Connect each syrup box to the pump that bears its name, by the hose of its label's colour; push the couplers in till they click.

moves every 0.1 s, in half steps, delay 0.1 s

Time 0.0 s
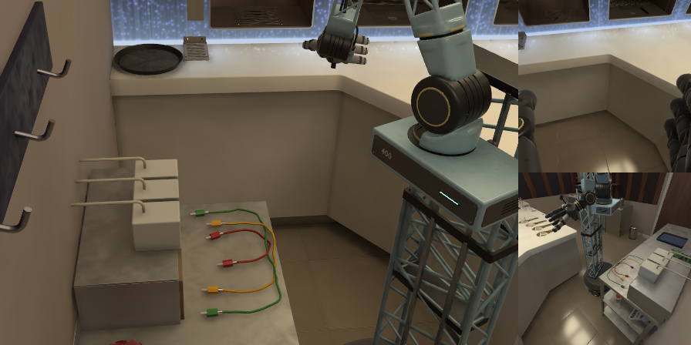C535 R565698712515542589599501483152t500408676i530590678m500590678r470590678e573559620

hold
B495500500
B483500500
B471500500
B469500500
B480500500
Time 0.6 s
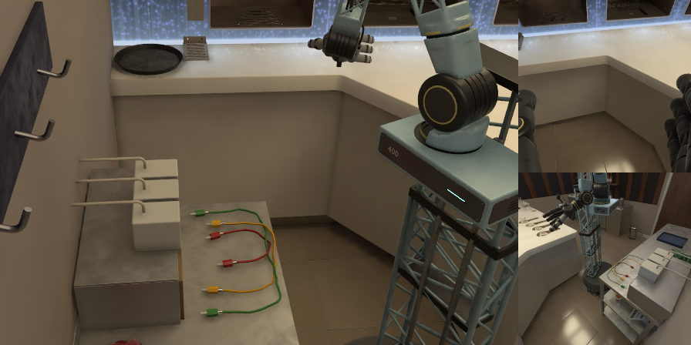C535 R573698717515542589599501483152t500408676i530590678m500590678r470590678e581559624

hold
B499500500
B498500500
B497500500
B496500500
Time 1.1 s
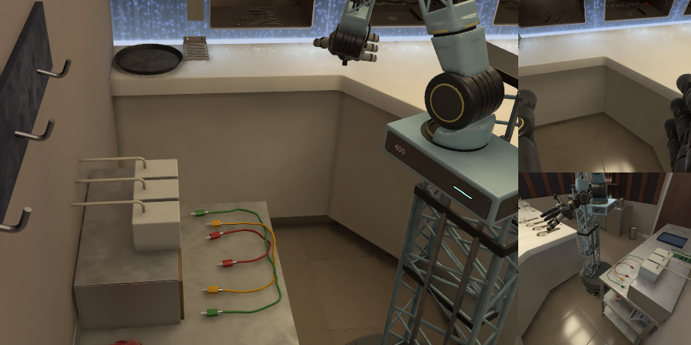C535 R575698718515542589599501483152t500408676i530590678m500590678r470590678e583559625

B495500500
B494500500
B493500500
B493500500
B492500500
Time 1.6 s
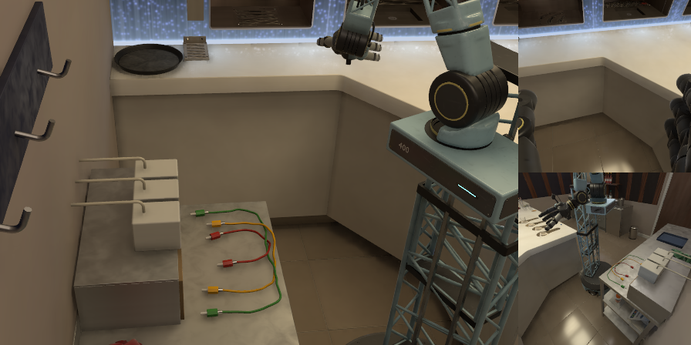C535 R577698720515542589599501483152t500408676i530590678m500590678r470590678e585559627

B491500500
B490500500
B490500500
B489500500
B489500500
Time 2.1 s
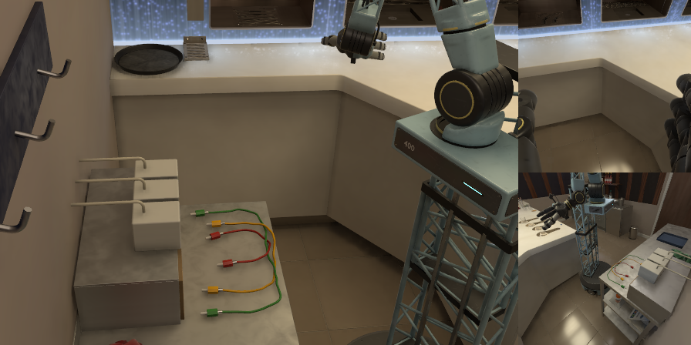C535 R581698722515542589599501483152t500408676i530590678m500590678r470590678e589559629

B488500500
B488500500
B488500500
B489500500
B489500500
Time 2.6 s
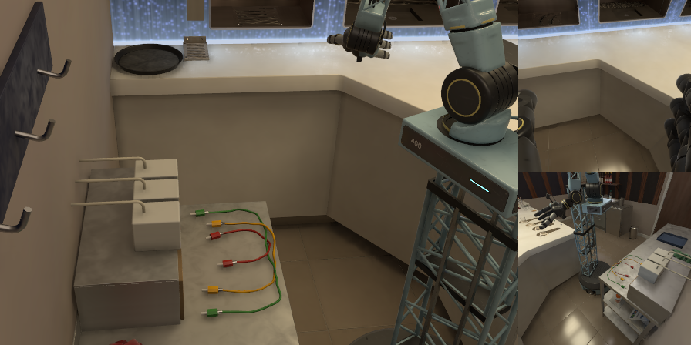C535 R586698725515542589599501483152t500408676i530590678m500590678r470590678e594559632

B488500500
B488500500
B489500500
B490500500
B490500500
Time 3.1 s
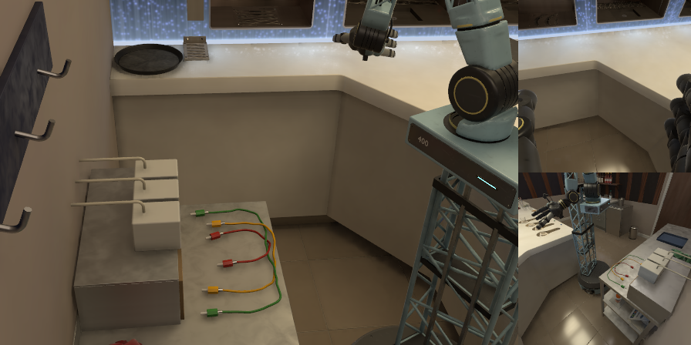C535 R591698728515542589599501483152t500408676i530590678m500590678r470590678e599559635

B490500500
B491500500
B492500500
B493500500
B494500500
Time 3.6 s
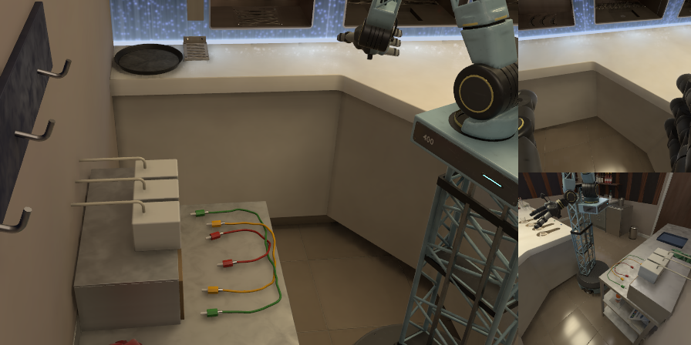C535 R595698730515542589599501483152t500408676i530590678m500590678r470590678e603559637

B494500500
B495500500
B496500500
hold
B498500500
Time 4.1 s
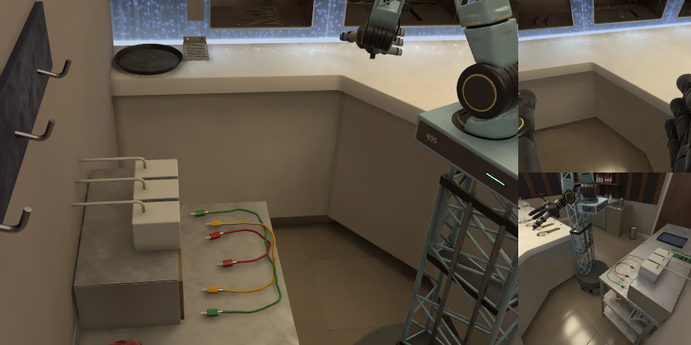C535 R597698732515542589599501483152t500408676i530590678m500590678r470590678e606559639

hold
hold
hold
hold
hold
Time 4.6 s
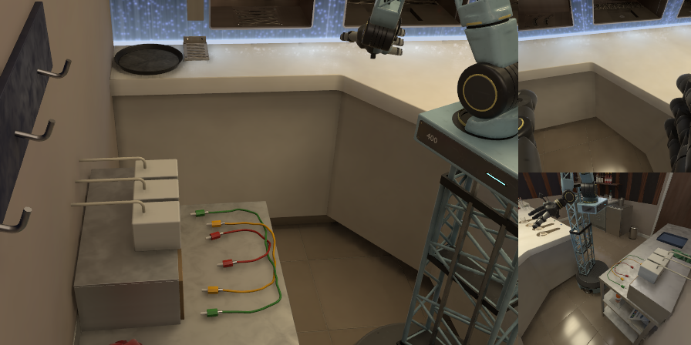C535 R597698732515542589599501483152t500408676i530590678m500590678r470590678e606559639

hold
hold
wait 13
Ri500507497r500507497
Ri500517491r500517491
Ri500523487r500523487
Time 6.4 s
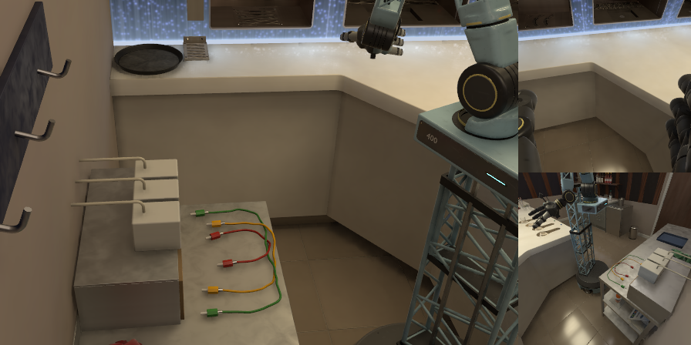C535 R597698732515542589599501483152t500408676i530594677m500590678r470594677e606559639

Ri500522486r500522486
Ri500515489r500515489
Ri500511492r500511492
hold
Ri500504497r500504497
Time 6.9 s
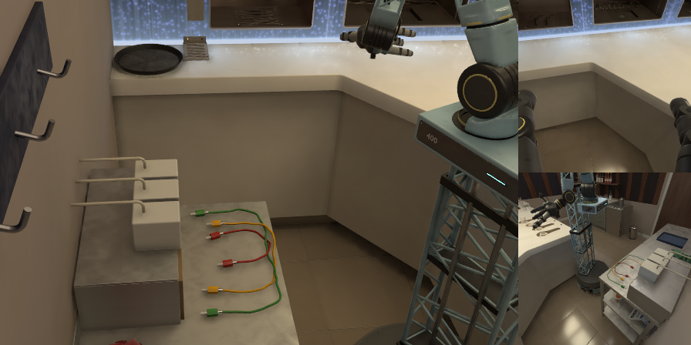C535 R597698732515542589599501483152t500407676i530623659m500590678r470623659e606559639

R497502494t500502500m500498500
R485512475t500506500m500495500
R471522453t500508500m500492500
R457534433t500510500m500491500
R451538420t500510499m500490499
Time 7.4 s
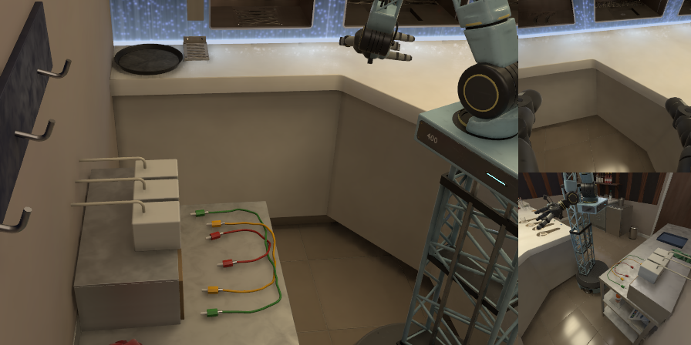C535 R593700726515542589599501483145t500415676i530625657m500583679r470625657e603560639

R447544413t500509499m500490499
R444544410t500507500m500490500
R443546408t500506500m500490500e425538495
R444546407t500506500m500489500e425540493
R446546409t500507500m500489500e424542488
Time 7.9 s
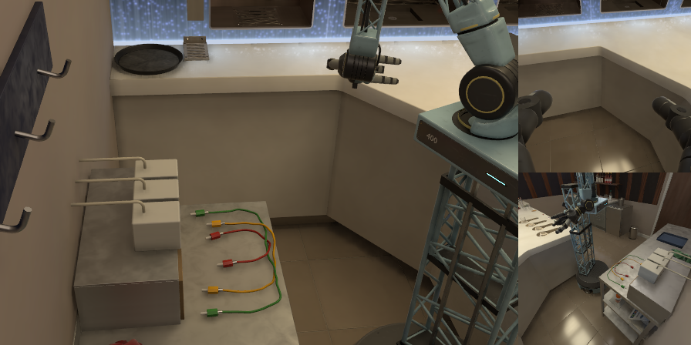C535 R580711704515542590599501483116t500427676i530625657m500566678r470625657e586567637

R444546410t500508499m500489500e422546480
R443546408t500508499m500489500e423548476
R444546410t500508500m500489500e425548471
R444546410t500509500m500489500e425550469
R444546410t500509500m500489500e428550466
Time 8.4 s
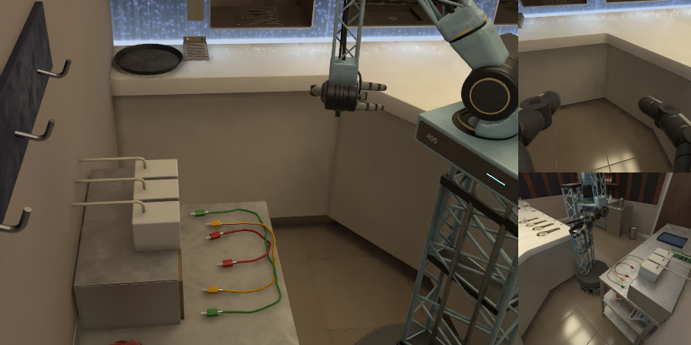C535 R566723681515542590599501483088t500437676i530625657m500549678r470625657e567578632

R443546408499498499500t500510500m500488500e432550462
R446546409497494500500t500509500m500488500e439548458
R446544409496484501500t500509500m500495500e447544457
R447544410493476501500t500510500m500495500e454540456
R449544409492468500500t500511500e458536454
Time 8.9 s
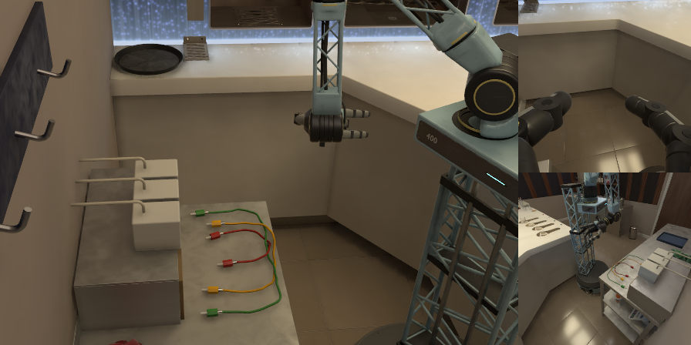C535 R551734658508544590600501490061t500451676i530625657m500535678r470625657e550590623

R450544410492466500500t500512500e459536453
R450544410492466500500t500503500e464536452
R447544410490466498500t500506499i500498501m500488497r500498501e466534455
R447544410490464498500t500502500i500500499m500499500r500500499e469534455
R448542412490464498500t500505500i500501499m500502501r500501499e472534455
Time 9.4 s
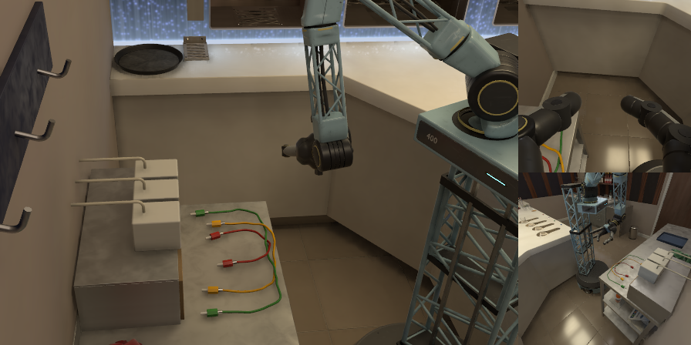C535 R537745635484550585598500519042t500462676i530623658m500527677r470623658e540600611

R450544410490466498500i500501499m500500501r500501499e475536455
R447544410492466497500t500503500i500501500m500503500r500501500e476534459
R446544411492464497500m500502500
R447544413492464497500
R448544412492464497500
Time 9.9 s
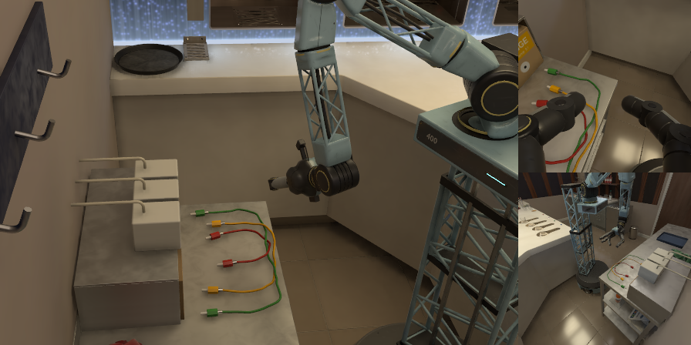C535 R523757613461556573588500547042t500466676i530625656m500531678r470625656e533609599

R447544410490466495500
R446544411492464494500e486530473
R446542414492464494500
R448544414492464494500
R446544411493464495500
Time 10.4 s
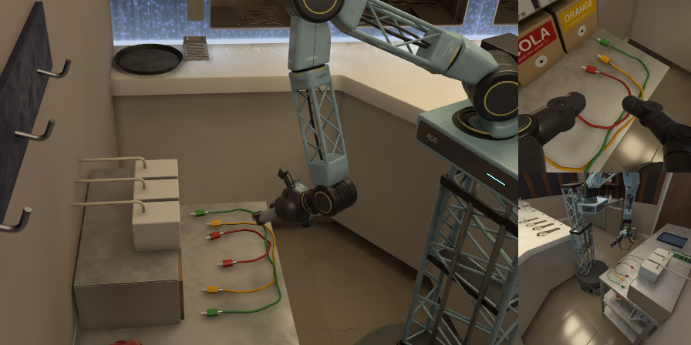C535 R508769588444563554569500572042t500466676i530625657m500531678r470625657e529618589

R446544411495464494500
R444544413493466493500
R444542413493466493500
R446544414493464493500e491528487
R446544414496464493500e489530491
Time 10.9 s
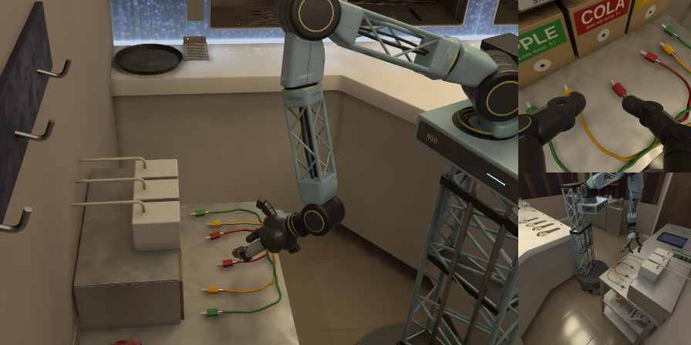C535 R495779568435568536548499588042t500466676i530625657m500531678r470625657e527624582

R445546417496464493500e489532491
R447546421496466493500
R452548427496470493500
R461550440496474493500
R471550456497480494500
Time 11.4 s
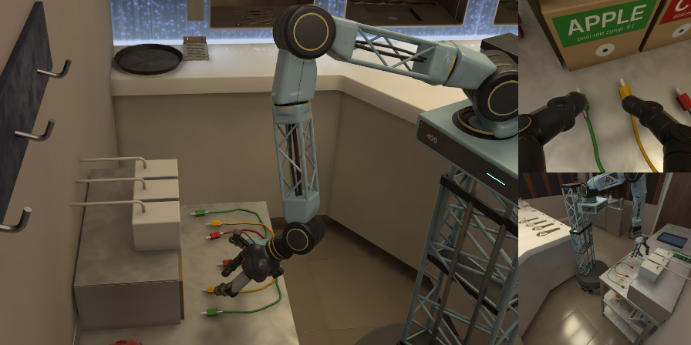C535 R482791547433572516522499598042t500466676i530625657m500531678r470625657e524632577

R483548478497488497500
R492542488499494499500
R497526497
hold
hold
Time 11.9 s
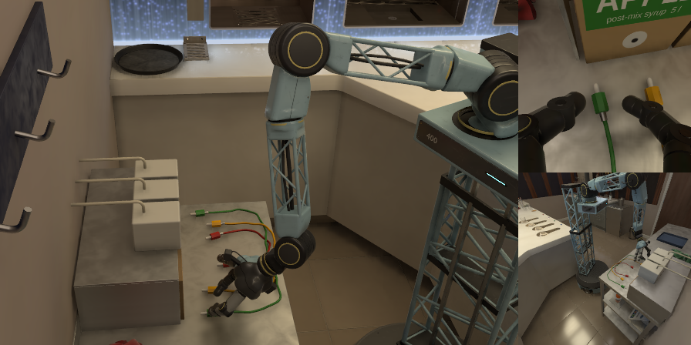C535 R479801542433574510514499599042t500466676i530625657m500531678r470625657e522642575

hold
R501502501
R501512499500498500500t500503500m500497500
R500524497t500504499i500499501m500494498r500499501
R499532496t500501500i500499500m500499500r500499500
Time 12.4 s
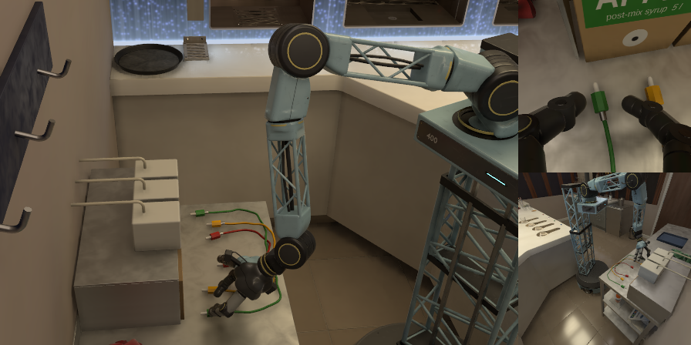C535 R479803542433574509513499599037t500468676i530625657m500528677r470625657e522644575

R500534497t500501500m500498500
R501528499t500507499i500497503m500491498r500497503
R500520500t500500501i500501499m500501501r500501499
R501512501t500500501i500501499m500503501r500501499
hold
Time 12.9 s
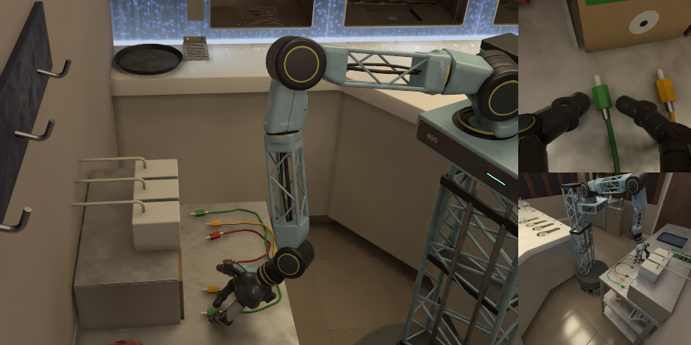C535 R479809541433574509513499599031t500471676i530623659m500525677r470623658e521649574

R500502500t500501500m500499500
R499502499499498499500t500505500m500495500
hold
Rt500505500m500496500
Rt500505500m500496500
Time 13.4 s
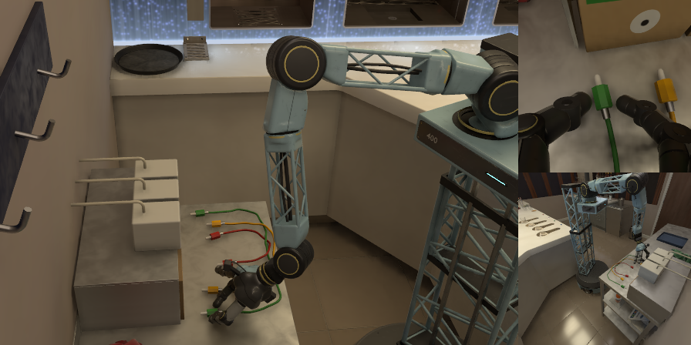C535 R479809541434574509513499599027t500473676i530620661m500523678r470622659e521649575

Rt500505500m500496500
Rt500505500m500496500
Rt500506500m500496500
Rt500502500m500499500
Rt500510496i500503498m500485494r500501499
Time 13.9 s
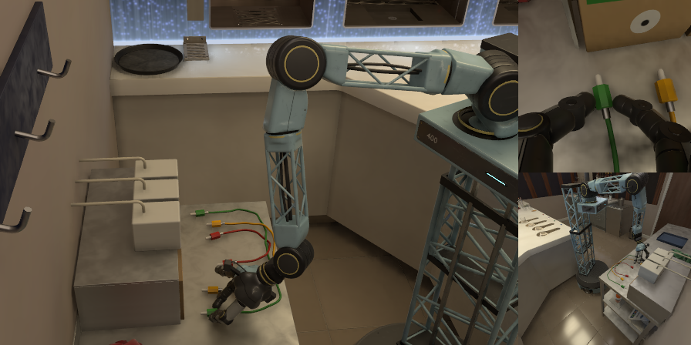C535 R479809541434574509513499599018t500478677i530620661m500520678r470622659e521649575

Rt500519491i500499501m500472486r500497502
Rt500525488i500495504m500464481r500493506
Ri500491507r500491507
Rt500524489i500491506m500465482r500490508
Ri500493505
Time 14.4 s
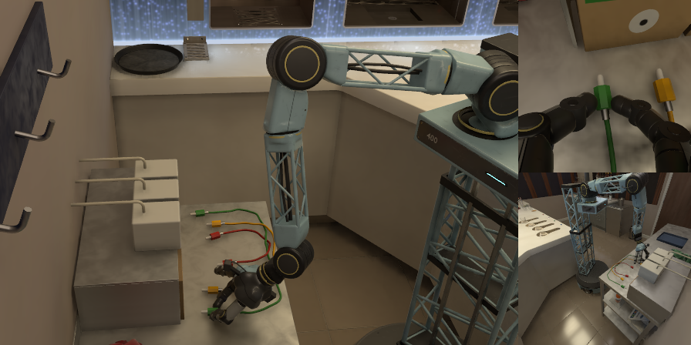C535 R479809542434575510513498599014t500480675i530614666m500517677r470620662e521649574

Ri500493505
Ri500492505r500490508
Ri500496502
R499490499
R499464499497500503500i500498501
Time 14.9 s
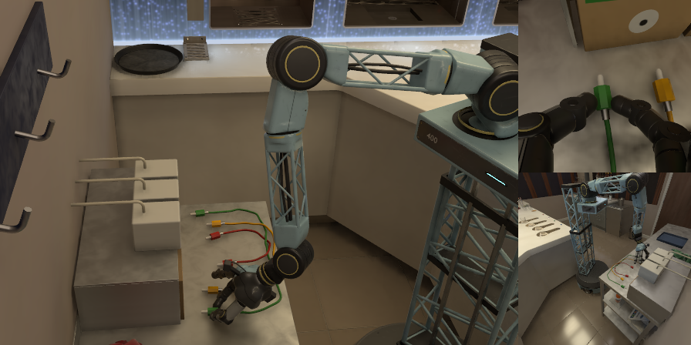C535 R479809542434575510513497599014t500480675i530604672m500517677r470617663e521649574

R498444513504498502500i500495503
R498438540515496502500t500522490m500468484r500495503
R494454571525496504500t500518492i500496502m500474488r500496503
R490478593530496503500t500516494m500477491r500496503
R488496609530496503500t500518492m500474488
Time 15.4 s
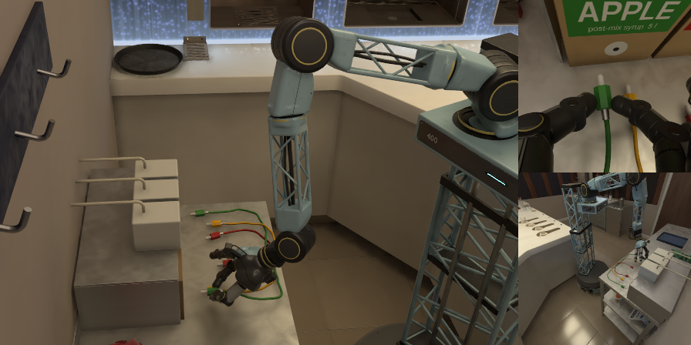C535 R478797554432571519510484598014t500480675i530598675m500517677r470606671e523637573

R487502613528496504500t500517493i500499500m500475489r500501499
R489508606522496504500t500513495i500498501m500481493r500502499
R491520590t500512495i500498501m500483493
R493536563t500511496i500498501m500484494
R496550531i500499500
